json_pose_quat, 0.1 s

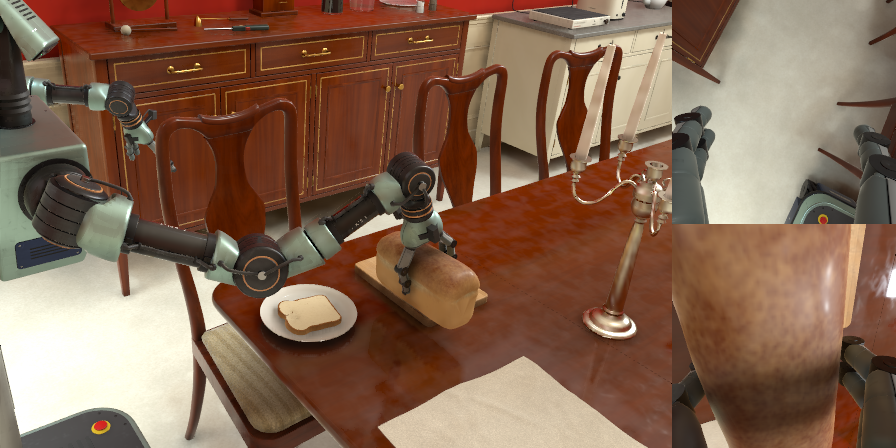R 683 -466 878, 31 -4 -95, 95 0 31, 86, tips 0 -62 144, 12 41 147, -12 42 147. L 481 479 811, 38 20 -90, 40 -92 -4, 126, tips 0 75 145, 12 -74 147, -12 -74 147. Camera -162 -1260 1584, 53 70 -47, 81 -58 5
{"right": {"position": [0.683, -0.466, 0.878], "rotation": [0.124, 0.701, 0.695, 0.096], "gripper": 0.086, "thumb": [0.000, -0.062, 0.144], "index": [0.012, 0.041, 0.147], "middle": [-0.012, 0.042, 0.147]}, "left": {"position": [0.481, 0.479, 0.811], "rotation": [0.064, -0.956, -0.193, -0.212], "gripper": 0.126, "thumb": [0.000, 0.075, 0.145], "index": [0.012, -0.074, 0.147], "middle": [-0.012, -0.074, 0.147]}}

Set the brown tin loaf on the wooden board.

{"right": {"position": [0.709, -0.432, 0.880], "gripper": 0.071, "thumb": [0.000, -0.050, 0.146], "index": [0.012, 0.035, 0.147], "middle": [-0.012, 0.035, 0.147]}, "left": {"position": [0.480, 0.480, 0.811], "rotation": [0.064, -0.956, -0.193, -0.213]}}
